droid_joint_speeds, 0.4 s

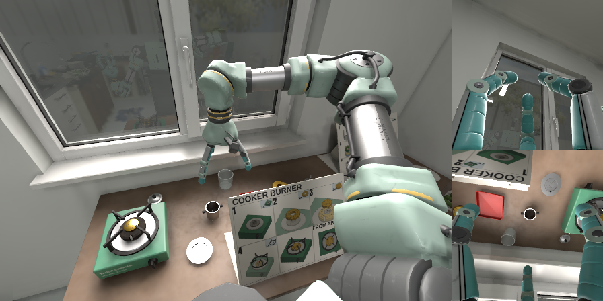R joints 123 50 -116 108 -102 102 153, 456 -275 346, 0 0 -100, 66 75 0, 142, tips 0 -82 147, 71 41 147, -71 41 147. L joints 13 32 -13 118 27 43 124, 461 252 502, 36 -20 91, -90 -33 28, 37, tips 0 26 147, 23 -13 147, -23 -13 147. Torso joints 427. Base. Head -34 35. Camera 98 -50 698, 67 -46 -58, -56 -83 0

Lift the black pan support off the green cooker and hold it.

[0.00, 0.00, 0.00, 0.00, 0.00, 0.00, 0.00, 0.00, 0.000, 0.000, 0.000, 0.000, 0.000, 0.000, 0.000, 0.000, 0.000, 0.13, 0.38, -0.42, 0.21, 0.27, -1.14, 0.09, 0.74, 0.000, 0.000, 0.000, 0.000, 0.000, 0.000, 0.000, 0.000, 0.000, 0.000, 0.000, 0.000, 0.000, 0.00, 0.00]
